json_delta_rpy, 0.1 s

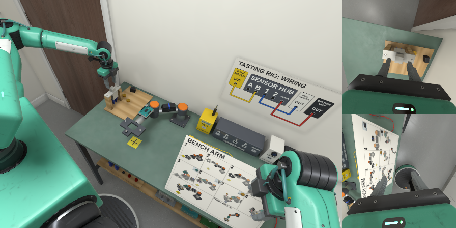R 440 -459 368, -1 0 -100, -81 -59 1, 70. L 534 411 177, 1 1 -100, 96 28 1, 47. Base. Camera 140 -346 880, 52 39 -76, 69 -72 10

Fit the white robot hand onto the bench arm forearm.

{"left": {"position": {"x": 0.1, "y": -0.1, "z": -7.8}, "grip": 0.41}}
